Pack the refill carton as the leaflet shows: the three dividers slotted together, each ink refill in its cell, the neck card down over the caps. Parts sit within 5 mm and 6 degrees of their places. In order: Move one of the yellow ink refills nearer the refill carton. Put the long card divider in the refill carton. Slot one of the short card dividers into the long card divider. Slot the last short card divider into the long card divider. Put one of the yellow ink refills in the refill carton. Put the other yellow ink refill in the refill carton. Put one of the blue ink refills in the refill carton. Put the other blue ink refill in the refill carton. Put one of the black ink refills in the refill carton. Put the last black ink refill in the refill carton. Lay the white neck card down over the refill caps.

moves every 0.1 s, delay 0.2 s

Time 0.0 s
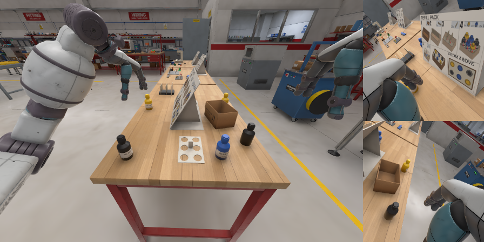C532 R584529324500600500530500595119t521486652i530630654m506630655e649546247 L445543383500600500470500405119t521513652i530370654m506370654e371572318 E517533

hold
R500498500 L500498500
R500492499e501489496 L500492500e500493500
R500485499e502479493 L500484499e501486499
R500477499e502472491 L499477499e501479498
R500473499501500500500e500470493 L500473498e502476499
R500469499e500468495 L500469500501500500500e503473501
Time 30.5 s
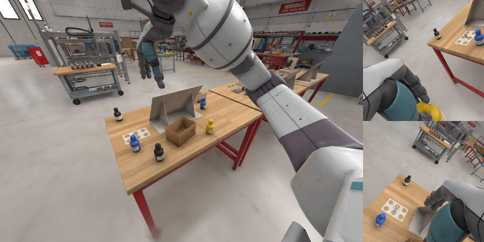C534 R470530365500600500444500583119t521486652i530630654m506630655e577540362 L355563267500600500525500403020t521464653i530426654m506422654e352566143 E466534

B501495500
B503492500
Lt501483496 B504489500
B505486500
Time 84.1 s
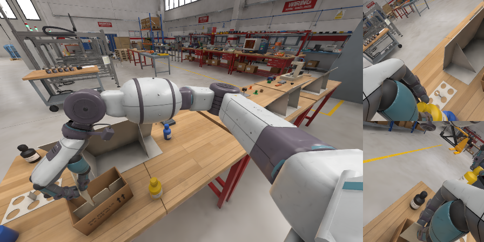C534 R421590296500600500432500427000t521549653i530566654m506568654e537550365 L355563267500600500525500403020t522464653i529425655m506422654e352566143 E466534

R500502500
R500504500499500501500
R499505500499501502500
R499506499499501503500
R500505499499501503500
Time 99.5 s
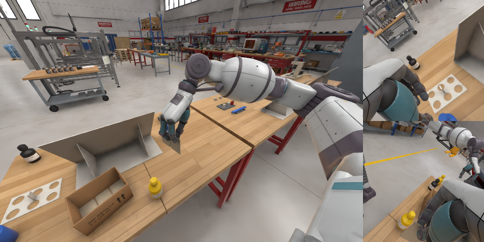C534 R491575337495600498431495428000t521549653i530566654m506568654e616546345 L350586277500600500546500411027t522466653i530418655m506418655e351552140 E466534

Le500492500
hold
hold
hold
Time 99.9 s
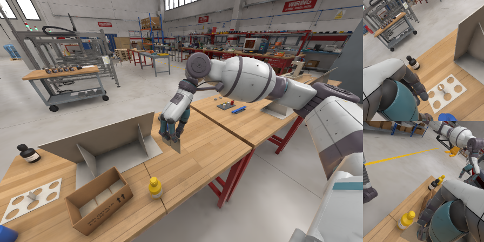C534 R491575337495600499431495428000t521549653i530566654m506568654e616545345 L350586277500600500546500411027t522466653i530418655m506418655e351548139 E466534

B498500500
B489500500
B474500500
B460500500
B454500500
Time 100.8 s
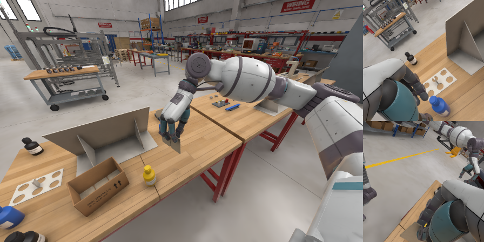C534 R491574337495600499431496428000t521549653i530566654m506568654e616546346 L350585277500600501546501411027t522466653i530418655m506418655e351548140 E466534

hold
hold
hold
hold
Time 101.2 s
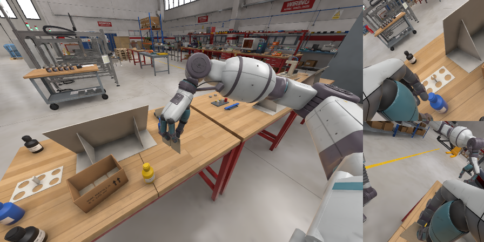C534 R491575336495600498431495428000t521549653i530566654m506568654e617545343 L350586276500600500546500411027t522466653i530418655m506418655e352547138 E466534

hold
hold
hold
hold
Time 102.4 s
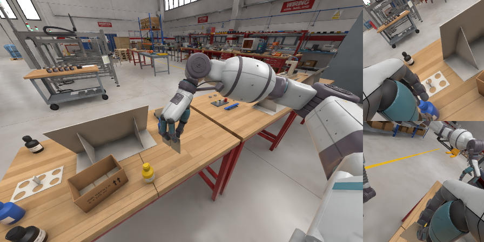C534 R491575337495600499431496428000t521549653i530566654m506568654e616545345 L359589287506600506554501416025t522465653i530419655m506419655e348555151 E466534

L528508535506492494500t500499500i500501500m500501500
L526508536505492494500t500499500i500502500m500502500
L527509537505492494500t500496499i500503499
L527509537505493494500t499499500i500501500
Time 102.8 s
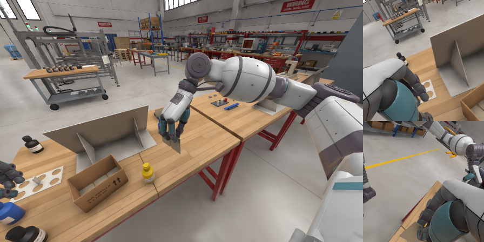C534 R491575337495600499431496428000t521549653i530566654m506568654e616545345 L371592302515598514563502423023t522464653i530420655m506420655e345562167 E466534

L527511533505493494500
L524512528504494495500e502517531
L520515520503496497500e503514522
L514517514502498498500e503512515
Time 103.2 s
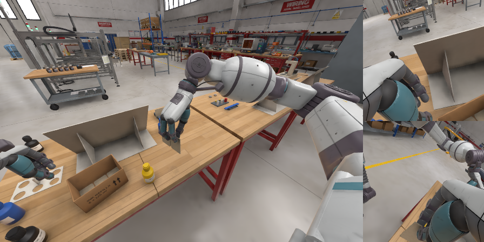C534 R491575337495600499431496428000t521549653i530566654m506568654e616545345 L382596316522595522571500430020t521463653i530422655m506422655e346571182 E466534

L509518509
L505517505501499500500
L503511503
L503508502
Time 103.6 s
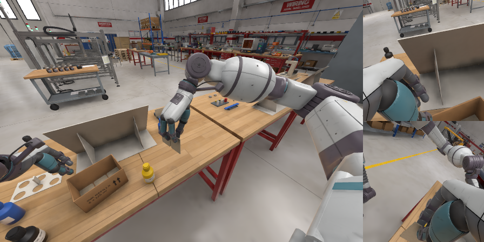C534 R491575336495600498431495428000t521549653i530566654m506568654e616545345 L387602322523594525573500432021t521463653i530422655m506422655e347575187 E466534

hold
hold
hold
L500502500t500499500i500501500
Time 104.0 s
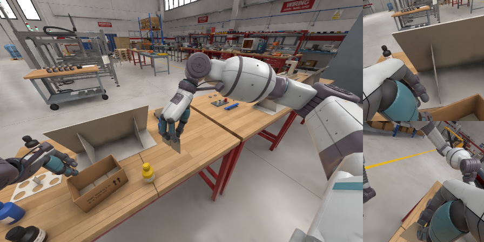C534 R491575337495600498431495428000t521549653i530566654m506568654e616545345 L388605323523594525573500432021t521463653i530422655m506422655e347577187 E466534

L501505501
L502510502t500499500m500501500
L503514503t500498500i500501500m500502500
L504517504t500496499i500502499
L505517504t500499500i500502500
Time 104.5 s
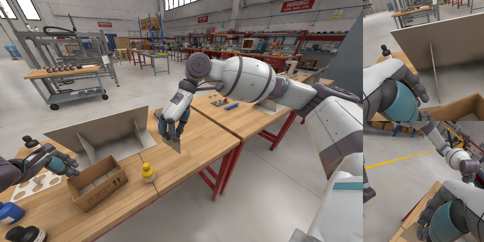C534 R491575337495600499431495428000t521549653i530566654m506568654e616545345 L389608323523594525573500432019t521462653i530422655m506422655e348578188 E466534

L505516505i500501500
L505515505e502505504
L504511504
L502506502
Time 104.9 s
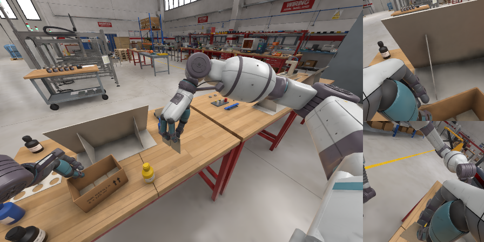C534 R491575337495600499431495428000t521549653i530566654m506568654e616545345 L390613325523594525574500432016t521460653i530424655m506424654e349581189 E466534

L501504500
hold
hold
hold
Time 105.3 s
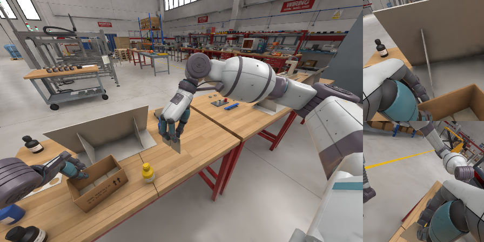C534 R491575337495600498431495428000t521549653i530566654m506568654e616545345 L392617326523594525573500432016t521460653i530424654m506424654e349582190 E466534

Lt500496500i500503500m500504500
Lt500495500i500505500m500505500
Lt500495500m500505500
Lt500495500i500505500m500505500
Lt500495500i500505500m500505500
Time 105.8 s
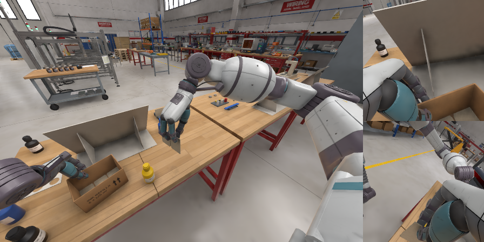C534 R491575337495600498431495428000t521549653i530566654m506568654e616545345 L392617326523594525573500432007t521456653i530428655m506428655e349583190 E466534

Lt500495500i500505500m500505500
Rt502513496m500495498 Lt500499499i500501499m500501499
Lt501488496i500507497m500503498
Lt502478491i499513494m501506496
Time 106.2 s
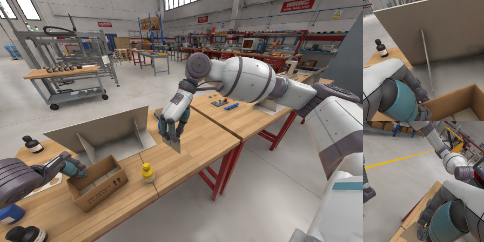C534 R491575337495600499431495428000t521549653i530566654m506568654e616545345 L392617326523594525573500432001t521454654i530432655m506432655e349582190 E466534

Lt503471487i499518492m501509495
Lt503473488
Lm500509496
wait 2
L500498500
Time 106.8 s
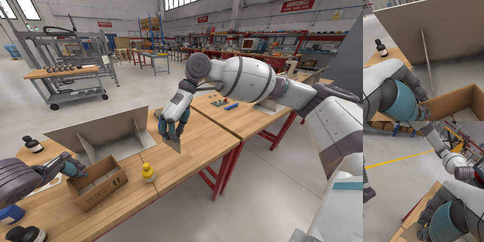C534 R491575337495600498431495428000t521548653i530566654m506568654e616545345 L392617326523594525573500432000t521451652i529433654m506432654e349583190 E466534

L500497499
L500494499
L499492499
L500490500
L500489500
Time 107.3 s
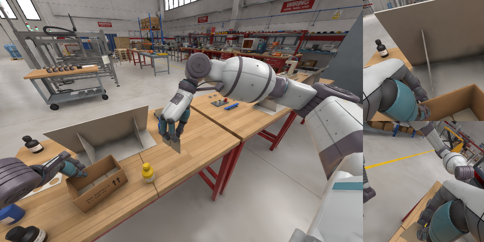C534 R491575337495600498431495428000t521548653i530566654m506568654e616545345 L392616326523594525573501432000t521451652i529433654m505432654e349582190 E466534

L501489500
L500488500
L500489500
L500490499
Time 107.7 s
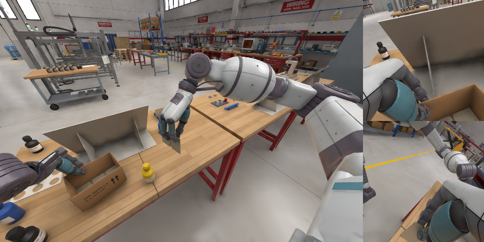C534 R491575337495600498431495428000t521548653i530566654m506568654e616545345 L392611325523594525574501432000t521451652i529433654m505432654e348580190 E466534

L500493499
L500495500
hold
hold
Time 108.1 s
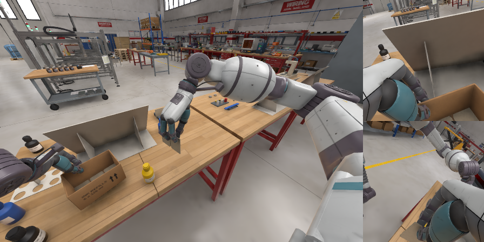C534 R491575337495600498431495428000t521548653i530566654m506568654e616545345 L391608325523594525574501432000t521451652i529433654m505432654e348579191 E466534

hold
L501497500501500501500
L502494499502501502500
L505489500504501504500
L507485500506501505500e499496500
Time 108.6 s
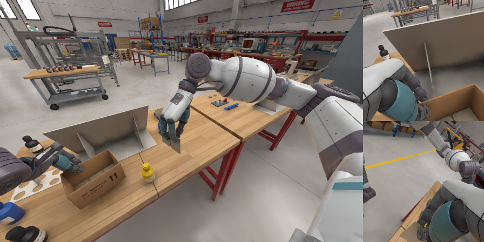C534 R491575337495600498431495428000t521548653i530566654m506568654e617545345 L392607325522594526573502432000t521451652i529433654m505432654e348579191 E466534

L509481501508502507500e499496500
L508478501508502509500e498495500
L510477501509502509500
L511478501509502509500
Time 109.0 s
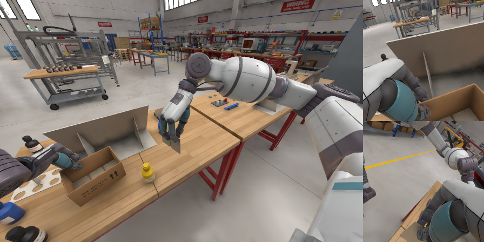C534 R491575337495600498431495428000t521548653i530566654m506568654e616545345 L394600326515593534571514431000t521451652i529433654m505432654e347578191 E466534

L511480500509502509500
L510480500510502509500
L510479501510502509500
L510479501510502509500
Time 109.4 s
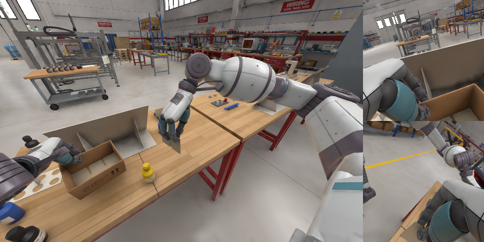C534 R491575337495600498431495428000t521548653i530566654m506568654e616545345 L398591327504589545566532432000t521451652i529433654m505432654e348578191 E466534

L510479501509502509500
L508480501510502509500e500499500
L507480501510502509500
L505480501510502509500
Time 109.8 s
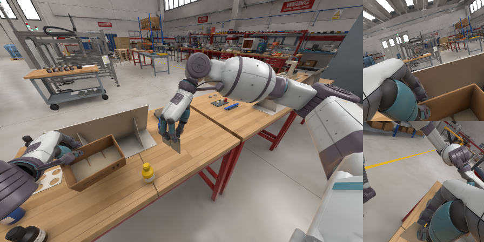C534 R491575337495600498431495428000t521548653i530566654m506568654e616545345 L401582327494582557559548436000t521451652i529433654m505432654e348579193 E466534

L505482502510503508500
L504482502510503508500
L504482502510502508500
L504481502510502509500e500502499
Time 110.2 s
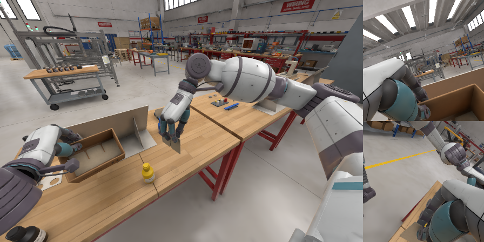C534 R491575337495600498431495428000t521548653i530566654m506568654e616545345 L403574329487572568550564442000t521451652i529433654m505432654e348580192 E466534

L505482502511502509500e500502499
L505482501511502508500
L504483500511502508500
L504483500511502508500
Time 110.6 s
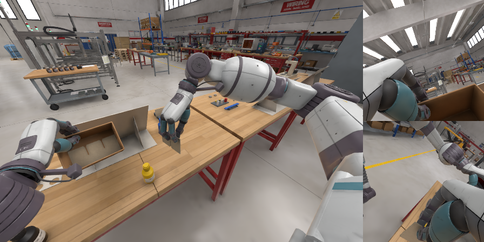C534 R491575336495600498431495428000t521548653i530566654m506568654e616545345 L405566330480560578540577451000t521451652i529433654m505432654e348580191 E466534

L503484500511501508500
L503484500511501508500
L503484500511502508500e502503496
L504484500511502508500
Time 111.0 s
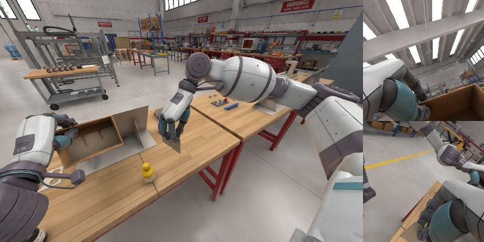C534 R491575337495600498431495428000t521548653i530566654m506568654e617545345 L406558330476545586530588462000t521451652i529433654m505432654e349583190 E466534

L504484499511502508500
L503485499510502508500
L501485500511501508500
L501485500511501508500e502505498
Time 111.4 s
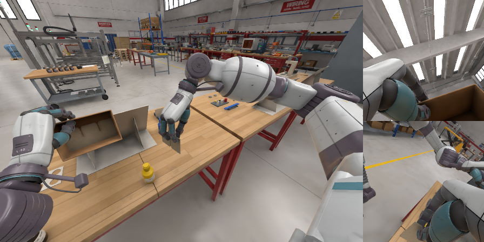C534 R491575337495600498431495428000t521548653i530566654m506568654e616545345 L407552330474531591520594473000t521451652i529433654m505432654e350585189 E466534

L500487500511501508500e501504498
L499487499511501508500
L499491499510501507500t503475489i500518492m501510495
L499492499509501506500
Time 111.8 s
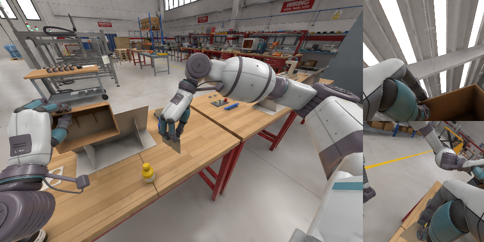C534 R491575337495600498431495428000t521548653i530566654m506568654e616545345 L408544330473513595507599489000t521450652i529432654m505432654e351587188 E466534

L500494500507501505500
L500496500506500504500
L500497500505500503500
L501497500505500503500
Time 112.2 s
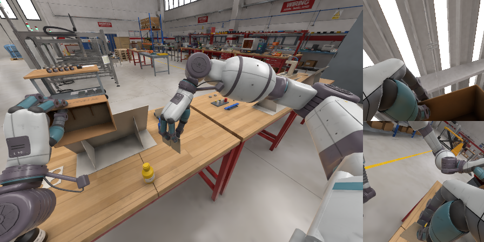C534 R491575337495600499431495428000t521548653i530566654m506568654e617545345 L407541330473500596499600500000t522451652i531433654m506432654e352589187 E466534

L500497501505500503500
L500498501504500503500
hold
L500499500502500501500
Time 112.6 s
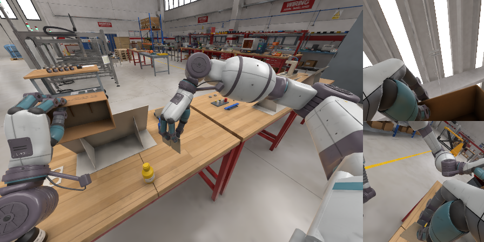C534 R491575337495600499431495428000t521548653i530566654m506568654e616545345 L407539330473492596495600507000t522451652i531433654m506432654e352591188 E466534

hold
hold
hold
L500499500501500500500
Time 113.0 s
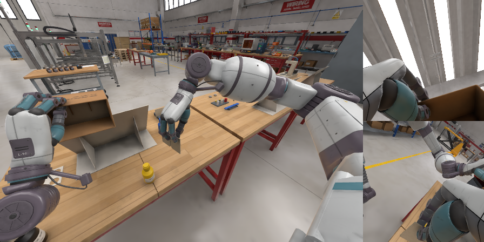C534 R491575337495600498431495428000t521548653i530566654m506568654e616545345 L407539330473490596493599509000t522451652i531433654m506432654e353591188 E466534

L500498499502500500500
L499497500503500501500e499498501
L499496500504500501500
L500496500505500501500
L501497501505500501500
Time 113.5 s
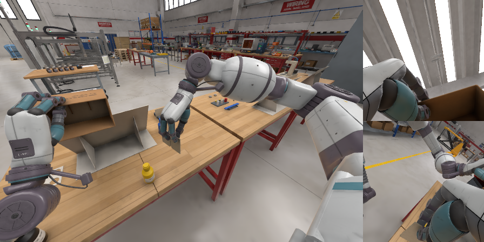C534 R491575337495600498431495428000t521548653i530566654m506568654e616545345 L407538330474488596493599511000t522451652i531433654m506432654e353591188 E466534

L500496501505500501500
L500496500505500501500
L500497500504500501500
L500498500
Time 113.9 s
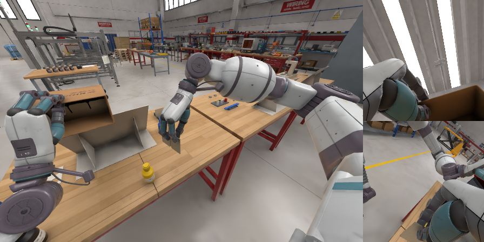C534 R491575337495600498431495428000t521548653i530566654m506568654e616545345 L407536330474480594491598518000t522451652i531433654m506432654e354593190 E466534

L500498500501500500500
L500499500501500500500
hold
hold
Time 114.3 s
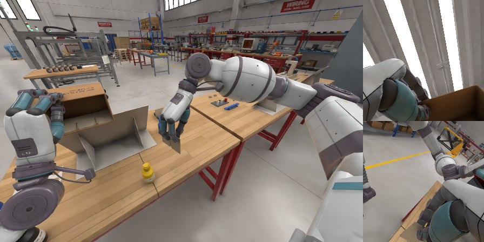C534 R491575337495600499431495428000t521548653i530566654m506568654e616545345 L407535330474477594491597521000t522451652i531433654m506432654e354594191 E466534

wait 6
L500500500499500500500t504475490i498518492m501511494
L501501500498500499500
L501503500497500498500
L501505500495500497500
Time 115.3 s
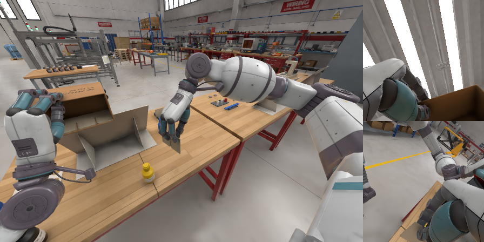C534 R491575337495600498431495428000t521548653i530566654m506568654e616545345 L407535330474478594491598520000t522451652i531433654m506432654e354594191 E466534

L500507500493500496500
L500508500491500495500
L500509499490500494500e497493496
L500509499489500493500e496491497
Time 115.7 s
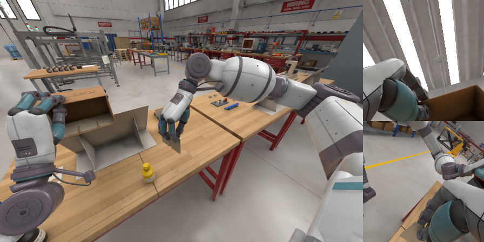C534 R491575337495600498431495428000t521548653i530566654m506568654e616545345 L408539330473488596496599511000t522451653i531433654m506432654e354593190 E466534

L500509499488500493500e496491497
L500510500488499493500e496492498
L500510500488499494500
L500512501488500493500
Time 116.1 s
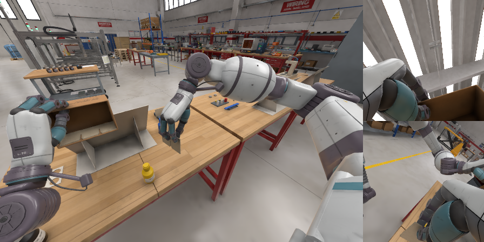C534 R491575337495600498431495428000t521548653i530566654m506568654e616545345 L407543330473506596506600495000t522451653i531433654m506432654e352590188 E466534

L500514500488500493500
L499514499489499493500
L499513498489499493500
L498513499489499492500e496490502
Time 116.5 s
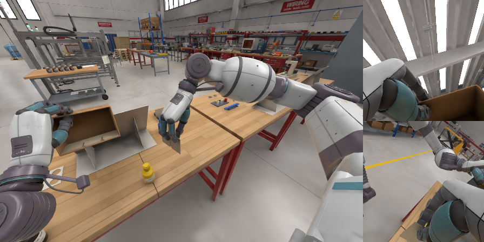C534 R491575337495600498431495428000t521548653i530566654m506568654e616545345 L407550330473524593515597479000t522451653i531433654m506432654e351587188 E466534

L497514500489498492500e496490504
L497516501489498492500
L498516500489499491500
L497517500489499491500
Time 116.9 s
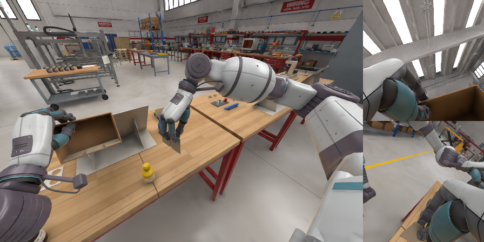C534 R491575337495600499431495428000t521548653i530566654m506568654e616545345 L406556330475541588526590466000t522451653i531433654m506432654e350584189 E466534

L496517500489498492500
L495517501489498492500
L496517500489498492500e498493505
L496517500490498491500e497492504
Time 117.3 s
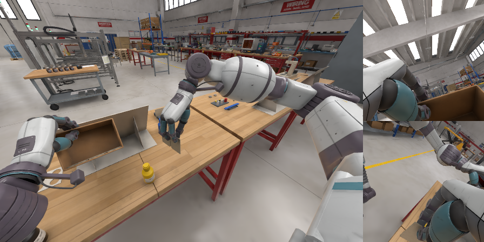C534 R491575337495600499431495428000t521548653i530566654m506568654e616545345 L405564330479556580537580454000t522451653i531433654m506432654e349583191 E466534

L495517498490498491500
L494518498490498491500
L494518498489498491500
Rt502514495i500490496 L494519499489498491500
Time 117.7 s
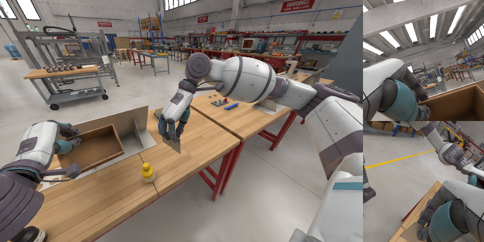C534 R491575337495600498431495428000t521548653i530566654m506568654e616545345 L403572329485569571548568444000t522451653i531433654m506432654e348581191 E466534

L494519499490497492500
L495519499490498492500
L495518498491498492500e499496501
L494518499492498493500e499496500
